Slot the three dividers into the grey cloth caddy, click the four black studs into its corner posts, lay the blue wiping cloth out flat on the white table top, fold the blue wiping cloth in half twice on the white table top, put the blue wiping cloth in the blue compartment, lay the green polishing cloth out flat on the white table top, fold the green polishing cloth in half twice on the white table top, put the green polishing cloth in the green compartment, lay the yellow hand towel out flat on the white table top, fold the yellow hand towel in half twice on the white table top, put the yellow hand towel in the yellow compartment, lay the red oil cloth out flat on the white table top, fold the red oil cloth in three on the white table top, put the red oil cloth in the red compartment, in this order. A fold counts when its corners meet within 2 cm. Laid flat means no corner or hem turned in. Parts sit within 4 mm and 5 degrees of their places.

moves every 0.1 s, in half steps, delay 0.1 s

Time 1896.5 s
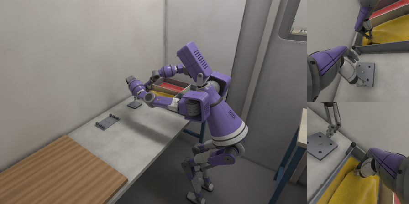C532 R481724655509599494417511554000t515541625i517551626m506545563r490542556e572660645 L453715620500599490499490401070t515496625i521411625m504411625r487410622e491677542

R508492508
R508496510
R506496507e507494503
R503498503
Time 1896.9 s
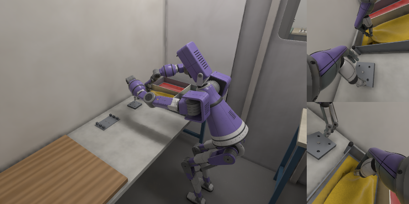C532 R483723657509599494417511554000t515541625i517551626m506545563r489543556e574659646 L453715620500599490499490401070t515496625i521411625m504411625r487410622e491677542

hold
hold
hold
R500504498
R498508498
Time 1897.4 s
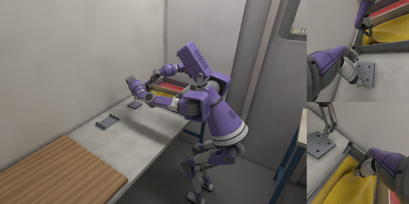C532 R483723657509599494417511554000t515541625i517551626m506545563r489543556e574658646 L453715620500599490499490401070t515496625i521411625m504411625r487410622e491677542

R495512497
R493516497
R496518499
R496516501
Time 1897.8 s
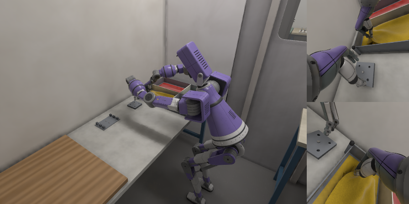C532 R482726656509599494417511554000t515541625i517551626m506545563r489543556e573660646 L453715620500599490499490401070t515496625i521411625m504411625r487410622e491677542

R496516501
R496516501
R498516500
R500514500
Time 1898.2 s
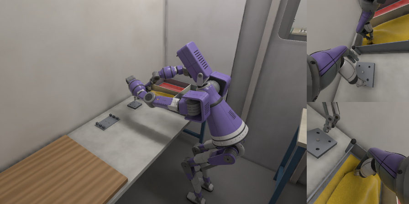C532 R481729657509599494417511554000t515541625i517551626m506545563r489543556e572662645 L453715620500599490499490401070t515496625i521411625m504411625r487410622e491677542

R500512500
R498510500
hold
hold
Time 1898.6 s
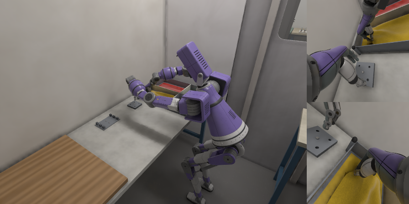C532 R481731657509599494417511554000t515541625i517551626m506545563r489543556e571664645 L453715620500599490499490401070t515496625i521411625m504411625r487410622e491677542

hold
R498500500t501515494i502486494r500500501
R497500503t500509497i501492497m500499505r501499504
R495500503t500497499i500504500m500500506r501497507
R495500503t500499500i500502500m500498508r500499506
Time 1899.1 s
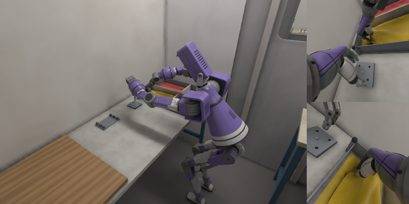C532 R481731657509599494417511554000t515540625i516552626m506544566r490542558e571664645 L453715620500599490499490401070t515496625i521411625m504411625r487410622e491677542

R495500505t500494499i499508499m500500507r500499506
R495500505t501498499i500503499r500500504
R495498505t501492499i499508499m500500502
R495498503t500490500i499510500m500500501
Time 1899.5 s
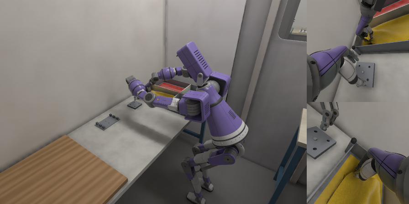C532 R480731658509599494417511554000t515536624i516558625m506544574r490540565e569664644 L453715620500599490499490401070t515496625i521411625m504411625r487410622e491677542

R494500501t500489501i499511501e497494495
R496500501
Rt500497500i500503500
hold
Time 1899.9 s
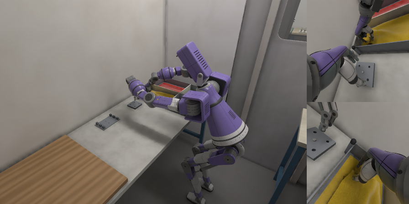C532 R479731658509599494417511554017t515525625i515569626m507544574r490541566e568664643 L453715620500599490499490401070t515496625i521411625m504411625r487410622e491678542

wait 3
R500496500t500498500i500501500
R500490500t500496500i500503500
R500484500i500504500
R500480502t500497500
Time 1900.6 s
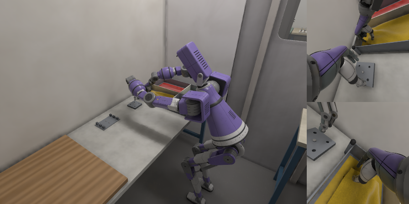C532 R479730658509599494417511554019t515523624i515570625m507544574r490541566e568663643 L453715620500599490499490401070t515496625i521411625m504411625r487410622e491678542

R500478502t500496500i500504500
R500480502
R505480505500502500500t500494500i500505500
R512476510t500497500i500502500
